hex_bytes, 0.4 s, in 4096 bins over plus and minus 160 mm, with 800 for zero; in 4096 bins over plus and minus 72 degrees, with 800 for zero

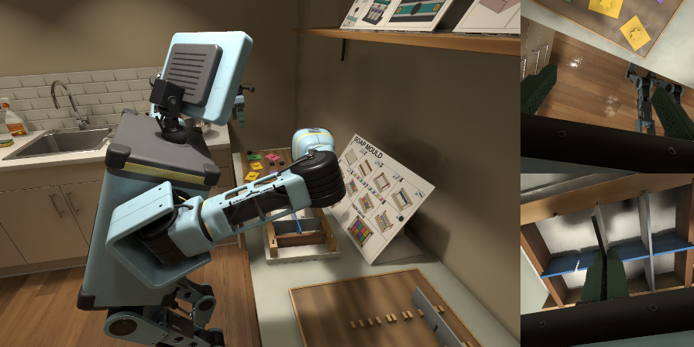R 128 538 777, -1 100 0, 9 0 -100, 3. L -122 394 1203, 0 100 0, 33 0 -94, 110. Base. Camera 674, -2 49 87, 100 4 0

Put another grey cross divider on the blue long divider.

804802872800800800FFF800800800800800800000800800800
